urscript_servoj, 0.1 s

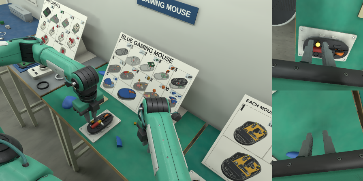R joints 56 79 -61 121 -97 89 -113, 453 -422 844, 0 0 -100, -45 -89 0, 23. L joints 77 -4 -84 97 -103 98 0, 422 -167 856, 1 0 -100, 99 -16 1, 20. Torso joints 543. Camera 76 -563 1478, 65 37 -67, 55 -83 7
servoj([0.9781, 1.3858, -1.0569, 2.1036, -1.7000, 1.5584, -1.9804]) # right
rq_move(201) # right
servoj([1.3473, -0.0750, -1.4673, 1.6868, -1.7918, 1.7149, 0.0050]) # left
rq_move(209) # left
set_torso([0.543])

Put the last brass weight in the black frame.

servoj([1.3948, -0.0363, -1.4553, 1.7266, -1.7340, 1.7198, -0.0927]) # left
rq_move(200) # left
